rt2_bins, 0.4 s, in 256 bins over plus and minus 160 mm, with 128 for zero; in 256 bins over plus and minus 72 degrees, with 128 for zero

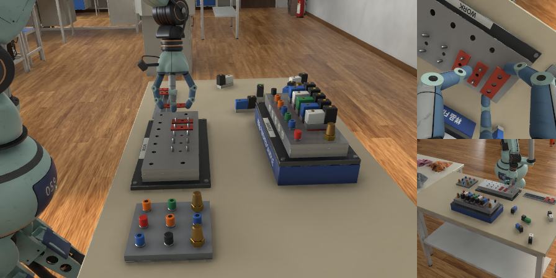R 366 195 909, -2 -21 -98, 6 98 -21, 62, tips 0 -35 146, 37 19 146, -36 19 147. Base. Camera 381 -812 1294, 7 89 -44, 100 -9 -2

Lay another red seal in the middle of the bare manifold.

0 137 55 126 128 128 128 169 128 128 128 128 128 128 128 128 128 128 128 128
